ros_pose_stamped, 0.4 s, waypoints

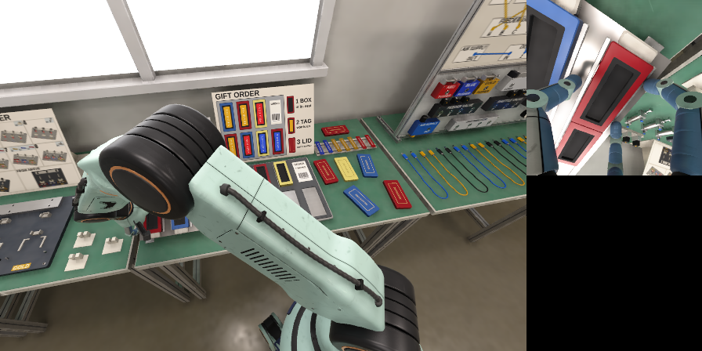R 536 295 897, 37 -16 -91, 39 92 0, 87, tips 0 -55 147, 41 28 146, -41 27 146. Base. Head -34 51. Camera 35 167 1525, 53 -35 -77, -55 -83 0
pose: {position: {x: 0.5359, y: 0.2951, z: 0.8973}, orientation: {x: 0.194, y: 0.959, z: -0.041, w: 0.202}}
gripper: {position: 0.0866}
thumb: {thumb_x: 0.0000, thumb_y: -0.0550, thumb_z: 0.1468}
index: {index_x: 0.0414, index_y: 0.0277, index_z: 0.1463}
middle: {middle_x: -0.0411, middle_y: 0.0270, middle_z: 0.1460}
base: {forward: 0.0000, left: 0.0000, turn_left: 0.000}
head: {pan: -0.588, tilt: 0.886}

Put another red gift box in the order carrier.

pose: {position: {x: 0.5365, y: 0.2948, z: 0.8951}, orientation: {x: 0.194, y: 0.959, z: -0.042, w: 0.201}}
gripper: {position: 0.0870}
thumb: {thumb_x: 0.0000, thumb_y: -0.0506, thumb_z: 0.1463}
index: {index_x: 0.0441, index_y: 0.0256, index_z: 0.1463}
middle: {middle_x: -0.0446, middle_y: 0.0257, middle_z: 0.1460}
